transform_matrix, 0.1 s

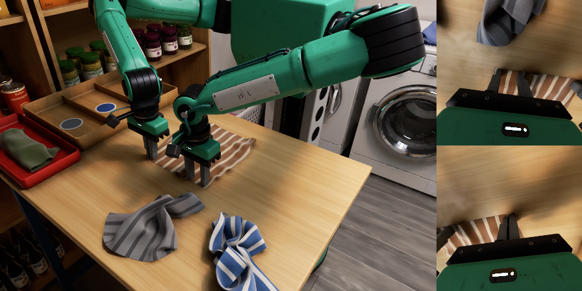R 579 -81 14, 0 0 -100, 5 -100 0, 3. L 569 84 14, 0 -1 -100, 6 -100 1, 35. Base. Camera 995 530 551, -61 -54 -58, -66 75 -1
right matrix: 0.999 0.051 0.000 0.579 0.051 -0.999 -0.005 -0.081 0.000 0.005 -1.000 0.014; gripper: 0.003
left matrix: 0.998 0.064 0.001 0.569 0.064 -0.998 -0.008 0.084 0.000 0.008 -1.000 0.014; gripper: 0.035
base: 0.000 0.000 0.000

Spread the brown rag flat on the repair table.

right matrix: 0.999 0.050 -0.003 0.579 0.050 -0.999 -0.006 -0.081 -0.004 0.005 -1.000 0.010; gripper: 0.005
left matrix: 0.998 0.064 -0.006 0.569 0.064 -0.998 0.000 0.091 -0.006 0.000 -1.000 0.010; gripper: 0.041
